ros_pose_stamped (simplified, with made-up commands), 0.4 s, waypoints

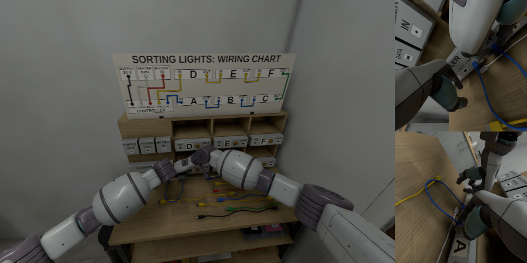R 796 90 60, 47 9 -88, -11 99 4, 0, tips 22 44 152, 26 74 155, 9 56 79. L 725 235 61, -1 38 -92, -96 -26 -10, 14, tips 21 -34 153, 23 -82 155, 9 -54 92. Base. Head 0 29. Camera 157 0 695, 88 0 -48, 0 -100 0
right_pose: {position: {x: 0.7958, y: 0.0901, z: 0.0600}, orientation: {x: -0.049, y: 0.968, z: 0.033, w: 0.245}}
right_gripper: {position: 0.0002}
right_thumb: {thumb_x: 0.0221, thumb_y: 0.0442, thumb_z: 0.1525}
right_index: {index_x: 0.0261, index_y: 0.0735, index_z: 0.1551}
right_middle: {middle_x: 0.0090, middle_y: 0.0561, middle_z: 0.0788}
left_pose: {position: {x: 0.7245, y: 0.2351, z: 0.0608}, orientation: {x: -0.786, y: 0.586, z: 0.121, w: 0.155}}
left_gripper: {position: 0.0139}
left_thumb: {thumb_x: 0.0213, thumb_y: -0.0336, thumb_z: 0.1533}
left_index: {index_x: 0.0231, index_y: -0.0819, index_z: 0.1548}
left_middle: {middle_x: 0.0086, middle_y: -0.0539, middle_z: 0.0923}
base: {forward: 0.0000, left: 0.0000, turn_left: 0.000}
head: {pan: -0.001, tilt: 0.501}

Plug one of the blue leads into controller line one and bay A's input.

right_pose: {position: {x: 0.7979, y: 0.0919, z: 0.0596}, orientation: {x: -0.051, y: 0.968, z: 0.032, w: 0.244}}
right_gripper: {position: 0.0000}
right_thumb: {thumb_x: 0.0256, thumb_y: 0.0714, thumb_z: 0.1414}
right_index: {index_x: 0.0291, index_y: 0.0442, index_z: 0.1425}
right_middle: {middle_x: 0.0090, middle_y: 0.0561, middle_z: 0.0790}
left_pose: {position: {x: 0.7240, y: 0.2351, z: 0.0614}, orientation: {x: -0.786, y: 0.586, z: 0.120, w: 0.155}}
left_gripper: {position: 0.0138}
left_thumb: {thumb_x: 0.0212, thumb_y: -0.0337, thumb_z: 0.1533}
left_index: {index_x: 0.0228, index_y: -0.0818, index_z: 0.1548}
left_middle: {middle_x: 0.0086, middle_y: -0.0540, middle_z: 0.0925}
base: {forward: -0.0001, left: 0.0000, turn_left: 0.000}
